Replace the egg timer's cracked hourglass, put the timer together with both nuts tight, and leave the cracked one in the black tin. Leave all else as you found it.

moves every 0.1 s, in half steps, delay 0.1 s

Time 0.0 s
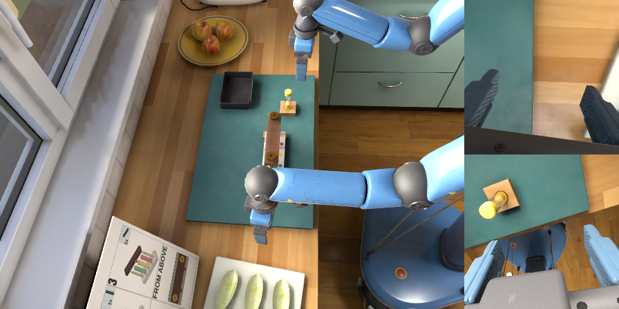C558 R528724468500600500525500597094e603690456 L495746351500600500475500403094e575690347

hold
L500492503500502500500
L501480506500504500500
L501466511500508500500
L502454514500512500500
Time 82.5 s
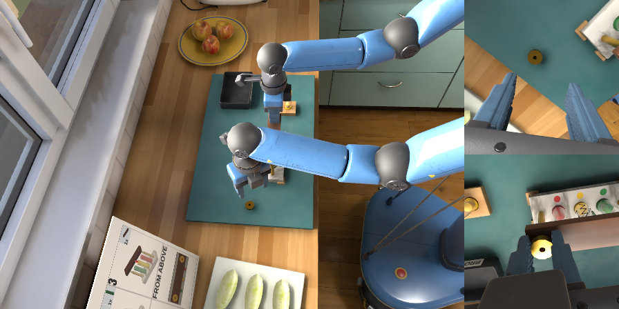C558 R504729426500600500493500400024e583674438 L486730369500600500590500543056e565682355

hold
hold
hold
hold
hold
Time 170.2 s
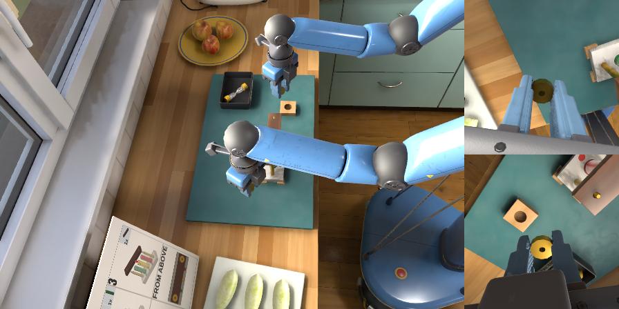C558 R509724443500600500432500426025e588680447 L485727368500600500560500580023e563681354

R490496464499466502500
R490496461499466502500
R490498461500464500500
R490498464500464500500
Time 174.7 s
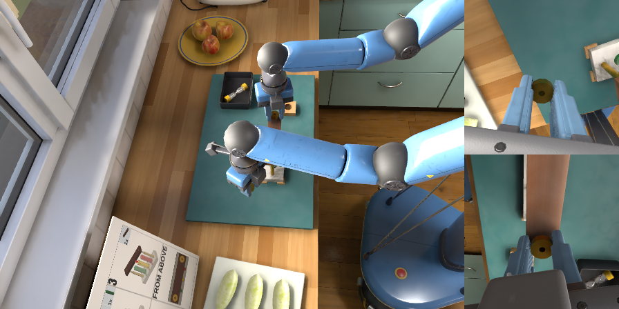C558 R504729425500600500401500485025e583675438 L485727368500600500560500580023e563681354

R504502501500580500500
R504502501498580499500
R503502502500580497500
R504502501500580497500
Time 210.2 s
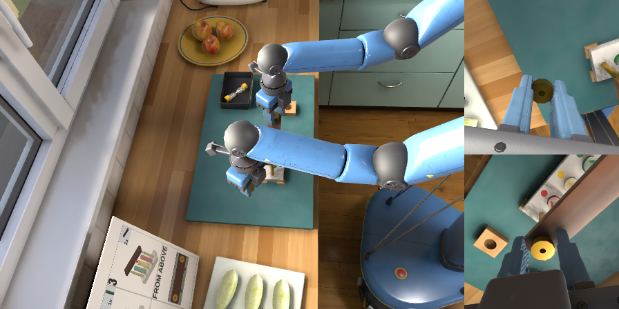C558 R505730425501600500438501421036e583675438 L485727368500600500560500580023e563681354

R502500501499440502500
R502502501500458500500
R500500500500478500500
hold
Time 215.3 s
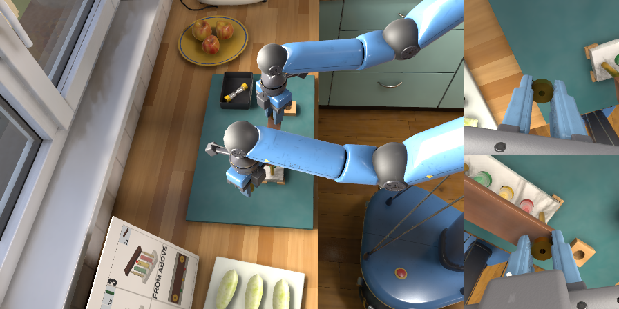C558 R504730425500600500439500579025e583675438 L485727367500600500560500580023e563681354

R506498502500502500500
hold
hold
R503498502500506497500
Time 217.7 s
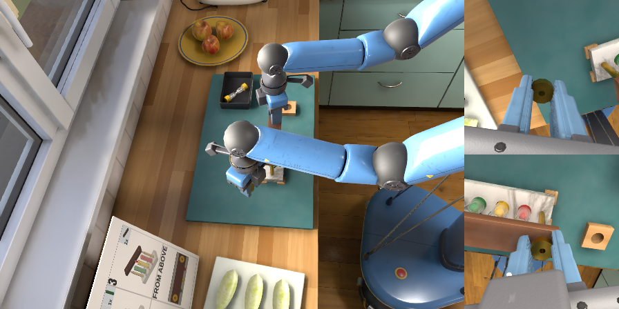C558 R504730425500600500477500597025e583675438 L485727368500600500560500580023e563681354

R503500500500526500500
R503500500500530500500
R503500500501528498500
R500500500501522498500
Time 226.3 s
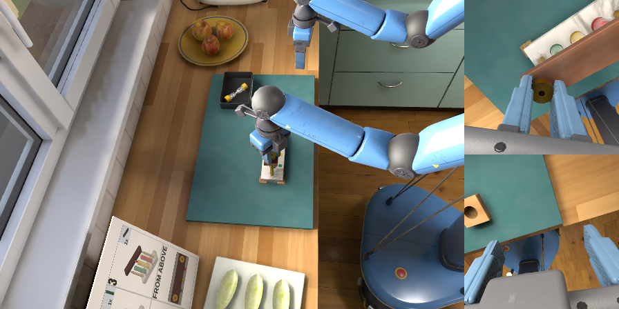C558 R529728483500600500525500597094e603690462 L500728391500600500580500560023e573687363

L500500500500580500500
L500500500500578500500
L500500500500578500500
L502500501500580500500
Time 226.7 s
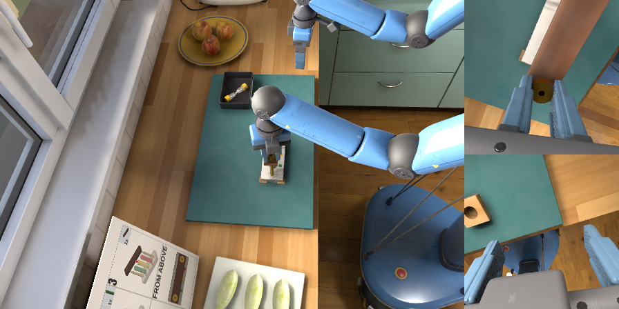C558 R529728483500600500525500597094e603690462 L500728391500600500599500513023e573687363

L502500501500578500500
L502500501500578500500
L502500501500578500500
L502500501500578500500
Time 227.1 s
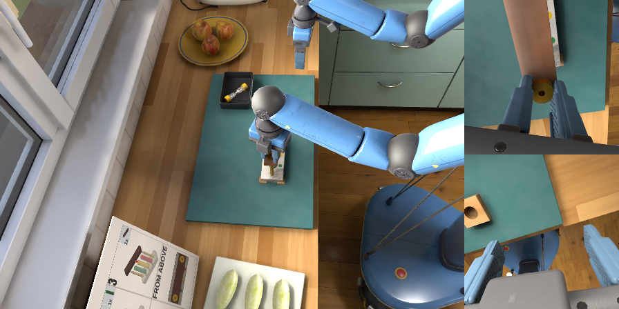C558 R529728483500600500525500597094e603690462 L500728392500600500586500448023e573687363

L503500500500580500500
L503500500500580500500
L503502500500578500500
L503502500500578500500
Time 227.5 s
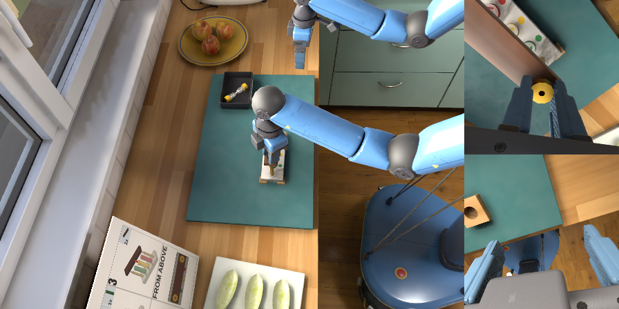C558 R529728483500600500525500597094e603690462 L500728392499600500541501409023e573687363

L503502500498578499500
L503502500498578499500
L501502498500580500500
L501502498500578500500
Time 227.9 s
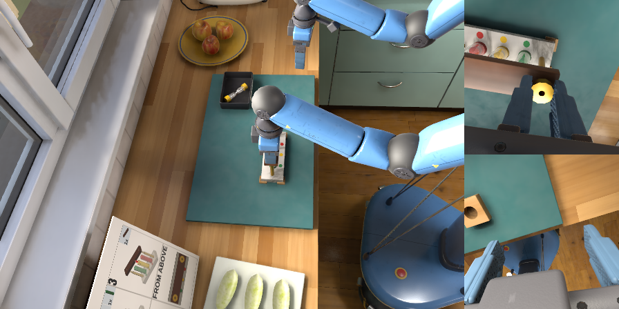C558 R529728483500600500525500597094e603690462 L500728392500600500482500402023e573687363

L502502497500578500500
L502502497500578500500
L502500497498578499500
L502500497498578499500
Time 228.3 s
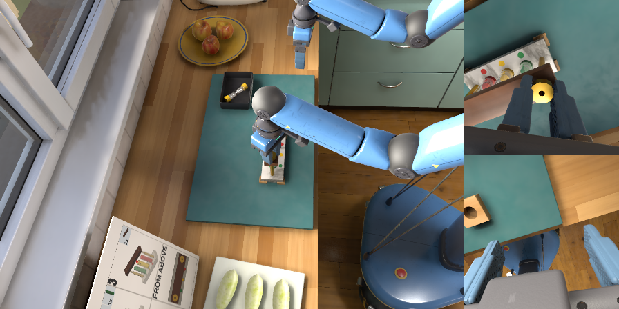C558 R529728483500600500525500597094e603690462 L500728392500600501429500429023e573687363

L501500498500578500500
L500500497500578500500
L500500497500580500500
L500500497500580500500
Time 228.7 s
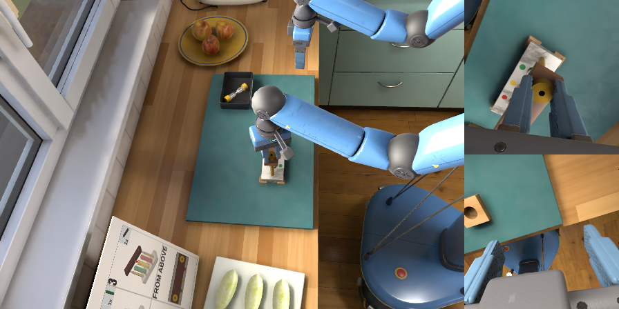C558 R529728483500600500525500597094e603690462 L500728392500600500402500482023e573687363

L500500497500578500500
L500500497499578502500
L500500497499578502500
L500500497500578500500
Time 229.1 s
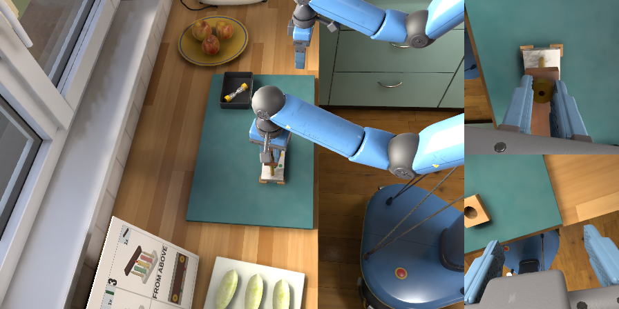C558 R529728483500600500525500597094e603690462 L501728392500600500409500541023e573687363

L500500497500578500500
L498500499500578500500
L498500499500578500500
L498500499499578502500
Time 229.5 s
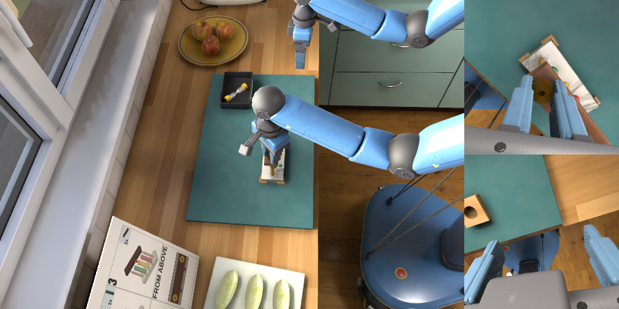C558 R529728483500600500525500597094e603690462 L501728392500600500442500581023e573687363

L498500499499568502500
L498500499500558500500
L498500499500544500500
L498500499500530500500
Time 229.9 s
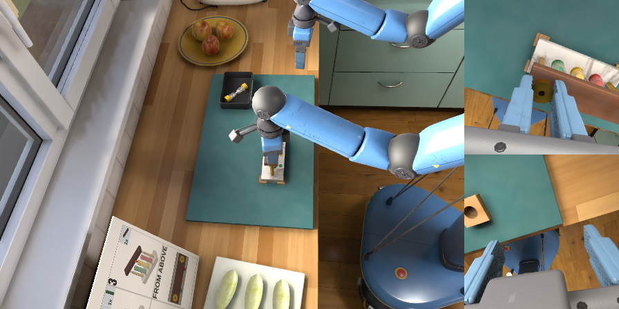C558 R529728483500600500525500597094e603690462 L501728391500600500498500600023e573687363

L498500499500516500500
hold
hold
L500500500500500500515
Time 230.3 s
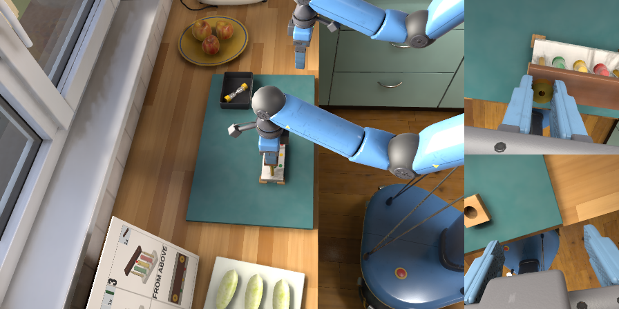C558 R529728483500600500525500597094e603690462 L500728391500600500513500599023e573687363

L500500500500500500512
hold
hold
hold
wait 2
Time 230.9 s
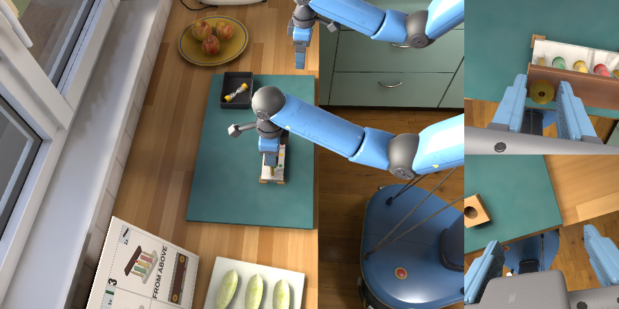C558 R529728483500600500525500597094e603690462 L500728391500600500512500599035e573687363

hold
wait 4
L501498498500484500500
L501498498500466500500
L500500500500448500500
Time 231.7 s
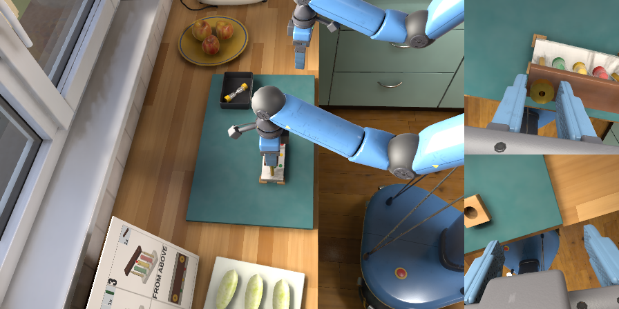C558 R529728483500600500525500597094e603690462 L500728391500600500504500600035e573687363

L500500500500430500500
L500498500499412502500
L500500500499400502500
L502500501500396500500
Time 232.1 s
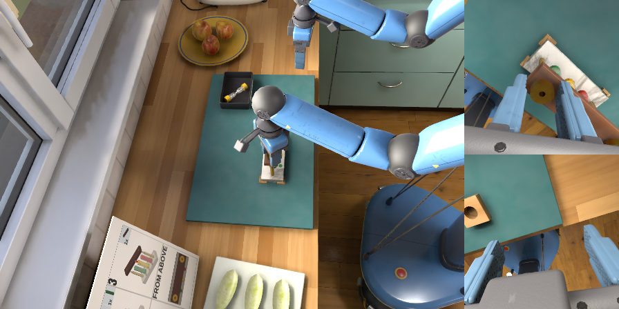C558 R529728483500600500525500597094e603690462 L500728391500600500448500586035e573687363

L500500500500394500500
L500498500500394500500
L501498498502392501500
L501498498502392501500
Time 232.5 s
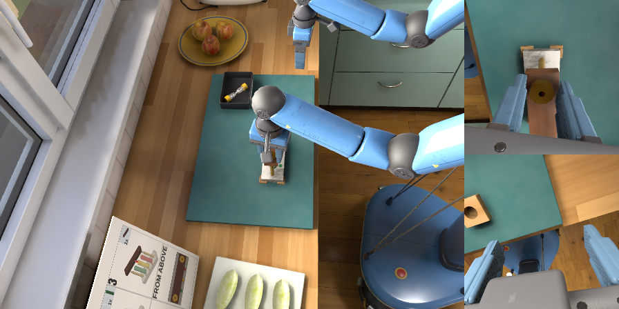C558 R529728483500600500525500597094e603690462 L500728391500600500402500521035e573687363

L501500498500394500500
L500500500501394498500
L502500501501394498500
L500500500500394500500
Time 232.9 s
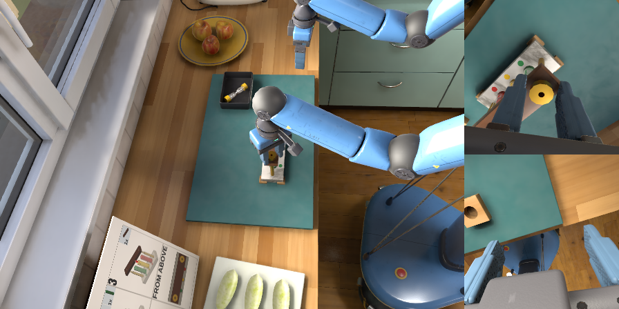C558 R529728483500600500525500597094e603690462 L501728391500600501418500443035e573687363

L500500500500394500500
L500500500500392500500
L500498500500392500500
L500498500500394500500
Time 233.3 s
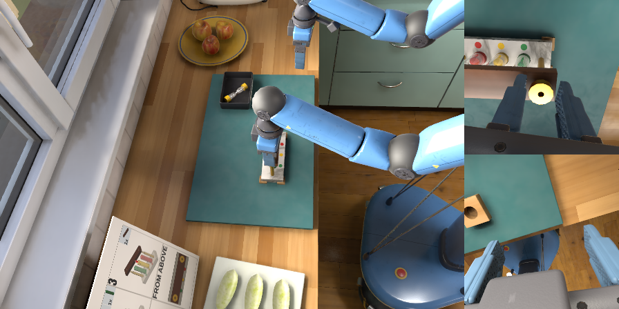C558 R529728483500600500525500597094e603690462 L501728391500600500475500403035e573687363

L500498500500394500500
L500500500500394500500
L500500500500394500500
L500500500502392501500
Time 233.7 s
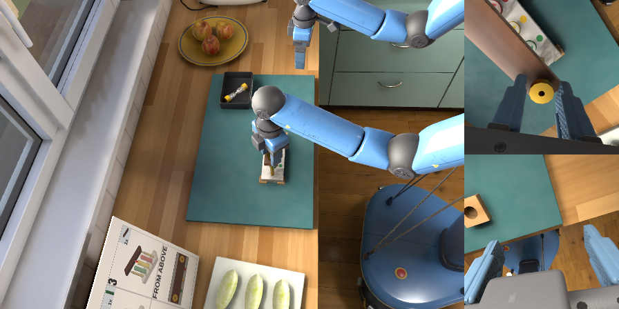C558 R529728483500600500525500597094e603690462 L500728392500600500553500415035e573687363

L500498500502394501500
L501498498500394500500
L501500498500392500500
L500500500500394500500
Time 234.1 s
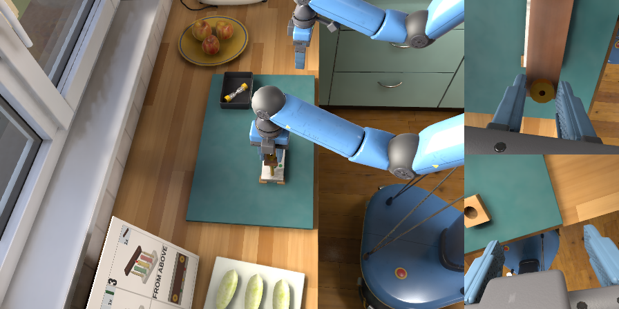C558 R529728483500600500525500597094e603690462 L500728391500600500600500491035e573687363

L500500500500396500500
L500500500500408500500
L503500500500422500500
L502498501502440501500
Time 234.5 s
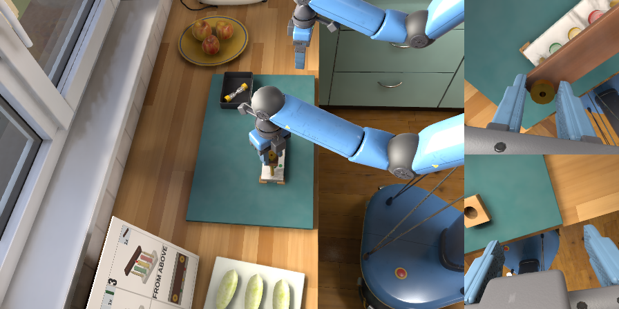C558 R529728483500600500525500597094e603690462 L500728391500600500583500555035e573687363

L500498500502458501500
L501500498500478500500
hold
hold
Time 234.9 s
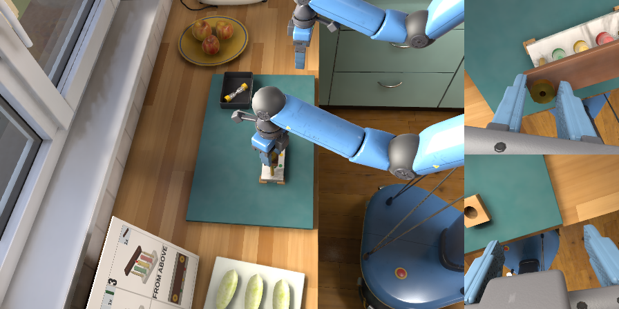C558 R529728483500600500525500597094e603690462 L500728391500600500560500580035e573687363

hold
L500500500500500500465
hold
L500498500
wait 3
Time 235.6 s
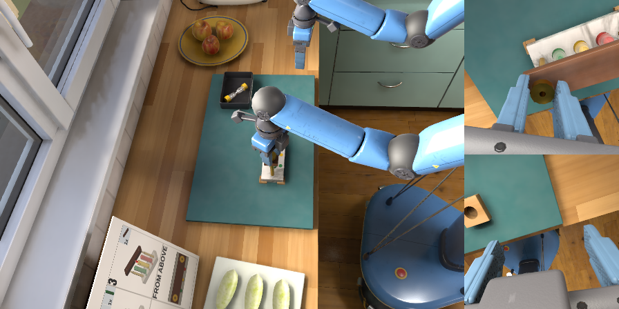C558 R529728483500600500525500597094e603690462 L500728391500600500560500580025e573687363

hold
hold
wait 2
L500500500500512500500
L500500500500528500500
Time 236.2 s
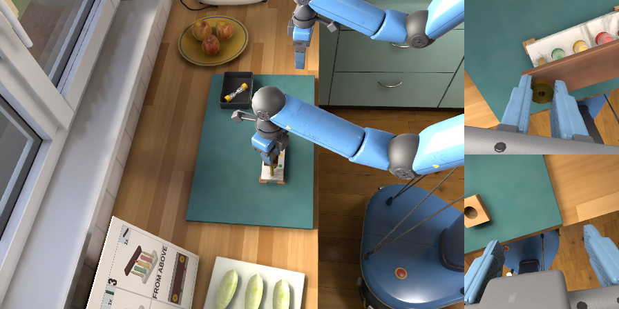C558 R529728483500600500525500597094e603690462 L500728391500600500561500579024e573687363

L500500500500544500500
L500500500500558500500
L500500500500572500500
L500500500500582500500
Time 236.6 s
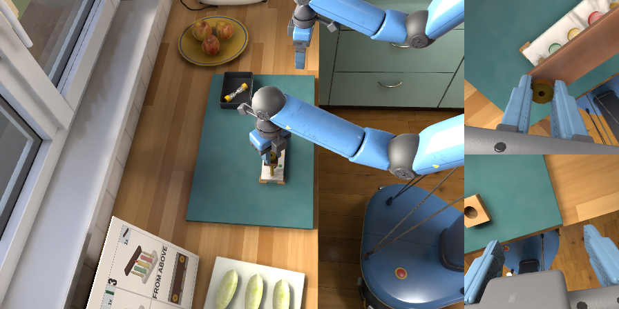C558 R529728483500600500525500597094e603690462 L500728391500600500586500551024e573687363

L500500500500586500500
L500500500500588500500
L501500498500588500500
L501500498500588500500
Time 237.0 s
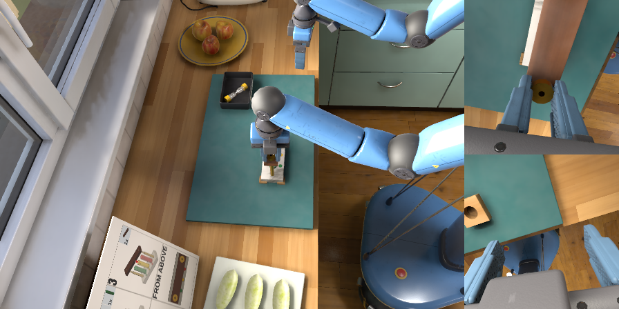C558 R529728483500600500525500597094e603690462 L500728391500600500599500487024e573687363

L501500498500588500500
L501500498500588500500
L501500498500588500500
L501498498500588500500
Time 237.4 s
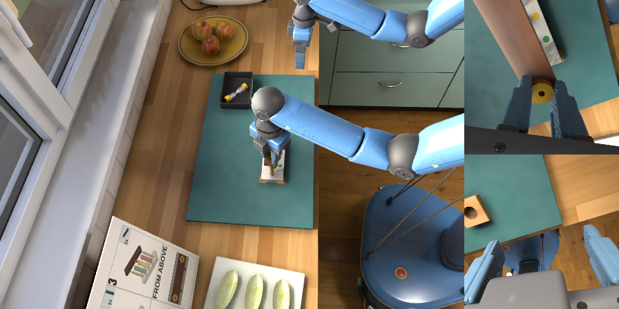C558 R529728483500600500525500597094e603690462 L500728391500600500569500428024e573687363

L503500500500588500500
L503500500500586500500
L503500500500588500500
L501500498500588500500
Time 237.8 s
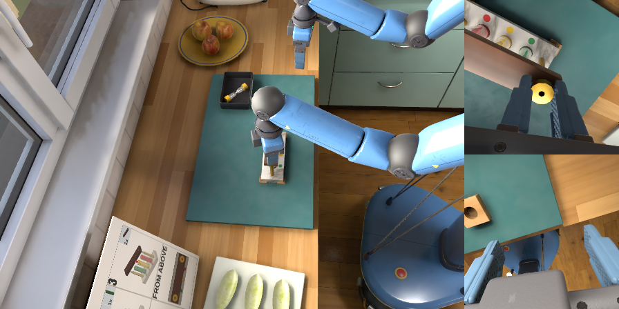C558 R529728483500600500525500597094e603690462 L500728391500600500509500400024e573687363

L501500498500588500500
L501500498500588500500
L501500498500588500500
L501500498500588500500
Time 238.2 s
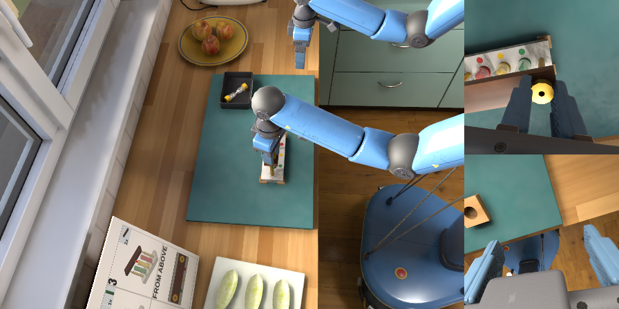C558 R529728483500600500525500597094e603690462 L500728391500600500445500417024e573687363

L501500498500588500500
L501500498500588500500
L501500498500588500500
L501500498500588500500
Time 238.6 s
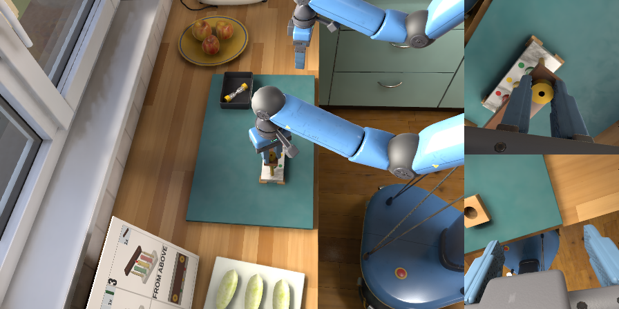C558 R529728483500600500525500597094e603690462 L500728391500600500405500469024e573687363

L501500498500588500500
L501502498500588500500
L501502498500586500500
L501502498500586500500
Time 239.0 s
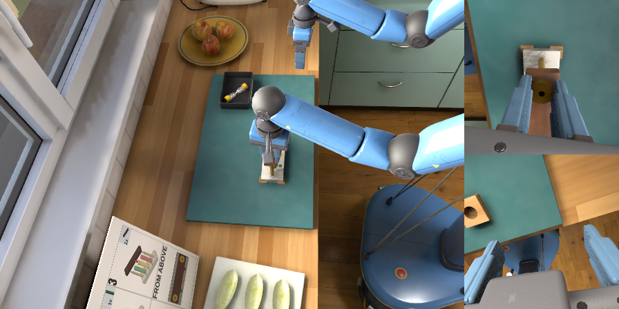C558 R529728483500600500525500597094e603690462 L500728391500600500406500535024e573687363

L501502498500588500500
L501502498500588500500
L501502498500588500500
L501502498500586500500
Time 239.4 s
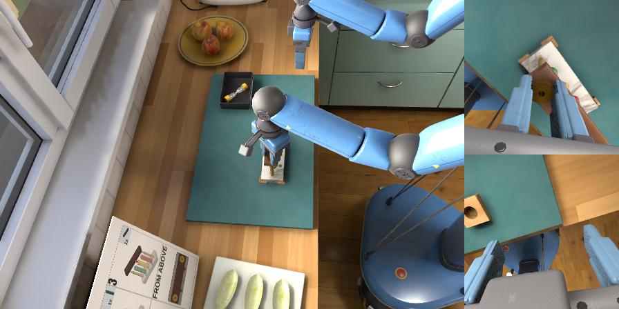C558 R529728483500600500525500597094e603690462 L500728391500600500449500586024e573687363

L501502498500576500500
L501500498500564500500
L501500498500550500500
L501500498500536500500
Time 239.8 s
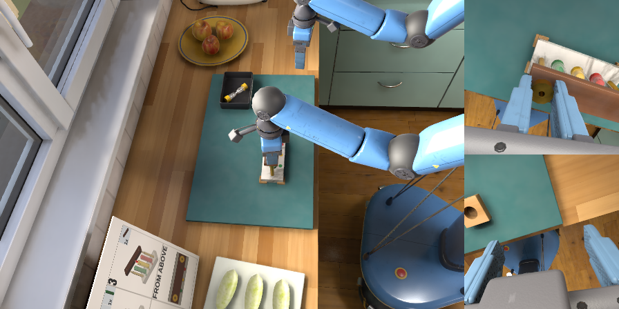C558 R529728483500600500525500597094e603690462 L500728391500600500500500600024e573687363

L500500500500518500500
hold
hold
L500500500500500500514
L501500498500500500510
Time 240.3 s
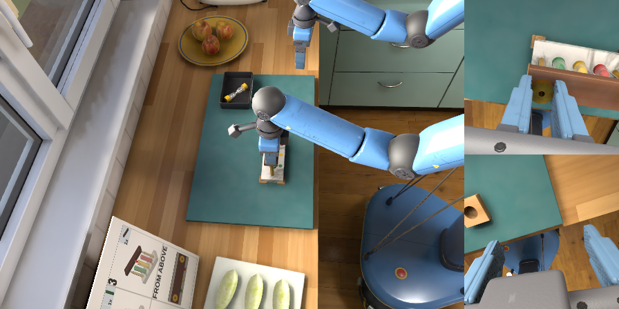C558 R529728483500600500525500597094e603690462 L500728391500600500512500599024e573687363

hold
hold
hold
hold
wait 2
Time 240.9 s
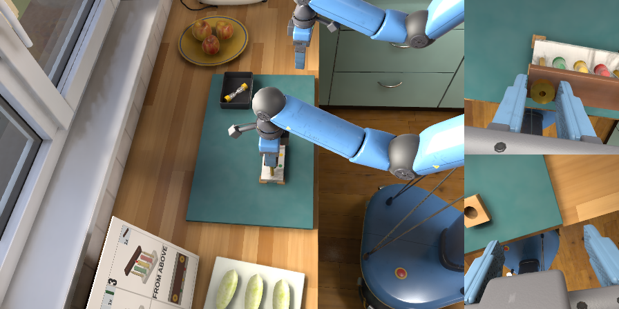C558 R529728483500600500525500597094e603690462 L500728391500600500512500599034e573687363

L499498502500484500500
L500498500500466500500
L500500500500448500500
L501500498500430500500
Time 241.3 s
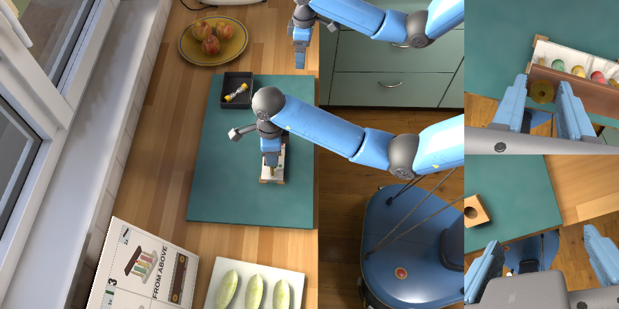C558 R529728483500600500525500597094e603690462 L500728391500600500494500600034e573687363

L503498500500414500500
L502500501500400500500
L500500500500394500500
L500500500500394500500
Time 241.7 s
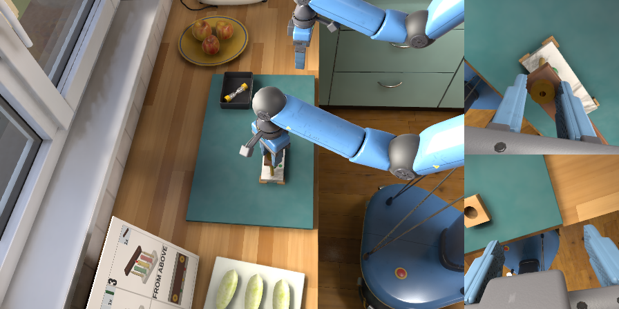C558 R529728483500600500525500597094e603690462 L501728391500600500432500573034e574687363

L500500500500394500500
L500500500500394500500
L500498500500394500500
L500498500500392500500
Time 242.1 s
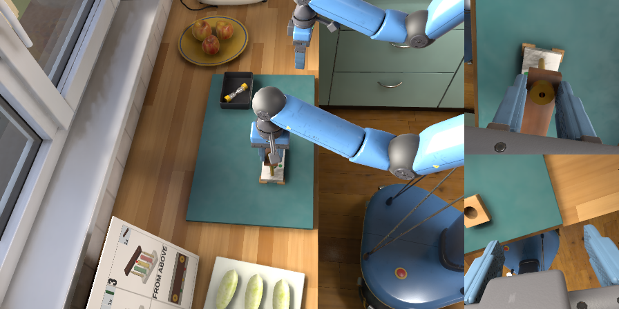C558 R529728483500600500525500597094e603690462 L500728391500600500400500501034e574687363

L503500500500394500500
L503500500500394500500
L500500500500394500500
L500500500500392500500
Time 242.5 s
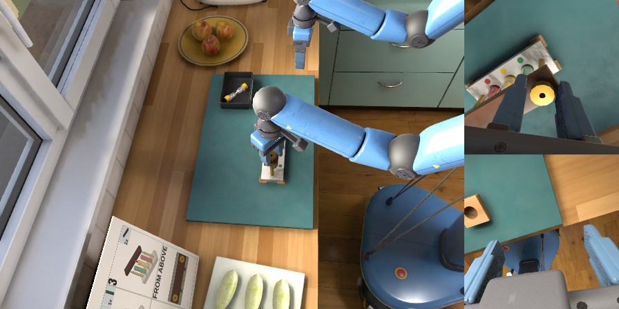C558 R529728483500600500525500597094e603690462 L501728391500600500431500428034e574687363

L500500500502392501500
L500498500502394501500
L500498500501394498500
L500498500501394498500
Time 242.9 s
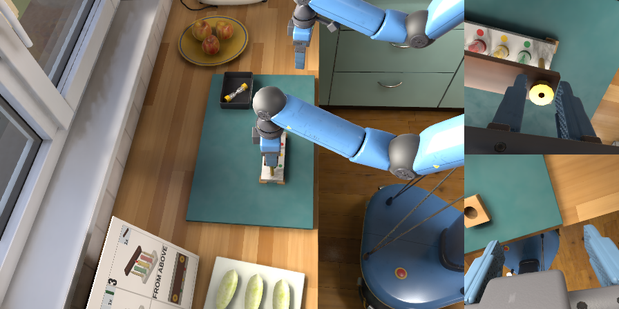C558 R529728483500600500525500597094e603690462 L501728392499600500505500400034e574687363

L500500500500394500500
L502500501500394500500
L503498500500394500500
L501498498500394500500
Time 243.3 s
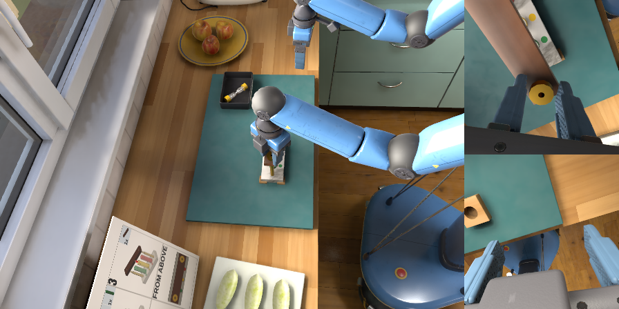C558 R529728483500600500525500597094e603690462 L501728392500600500576500435034e573687363

L500500500500392500500
L500500500500392500500
L500500500500394500500
L500500500500396500500
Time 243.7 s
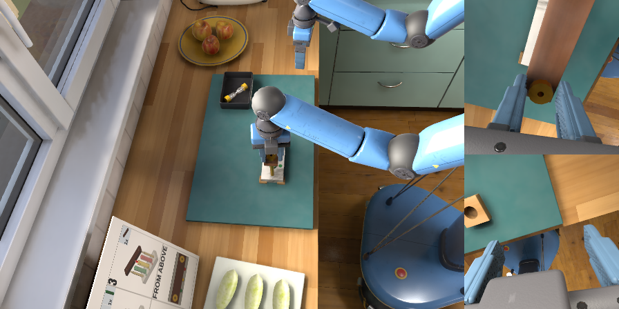C558 R529728483500600500525500597094e603690462 L500728392500600500599500512034e573687363

L501498498500406500500
L501498498500422500500
L500500500499442502500
L500500500499458502500
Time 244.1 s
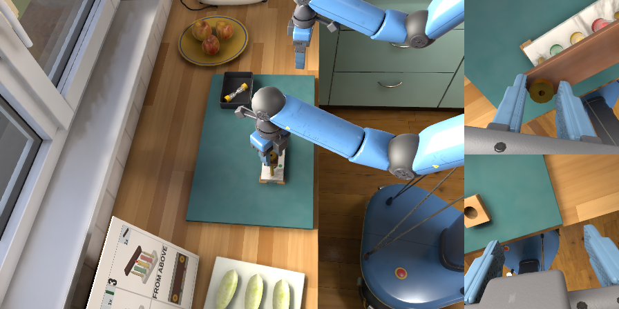C558 R529728483500600500525500597094e603690462 L500728391500600500571500570034e573687363

L500498500500478500500
L500498500
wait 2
L501500498500500500465
hold
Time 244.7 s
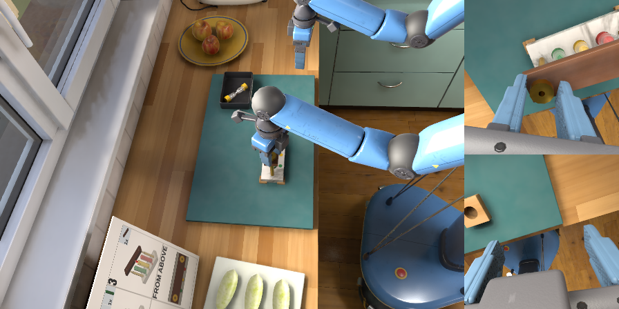C558 R529728483500600500525500597094e603690462 L500728391500600500561500580034e573687363

hold
hold
hold
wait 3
L500500500500512500500
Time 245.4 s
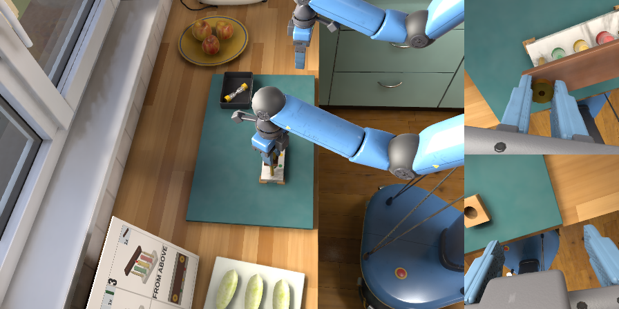C558 R529728483500600500525500597094e603690462 L500728391500600500560500580024e573687363

L502500501500528500500
L502500501500544500500
L502500501500558500500
L502498501500572500500
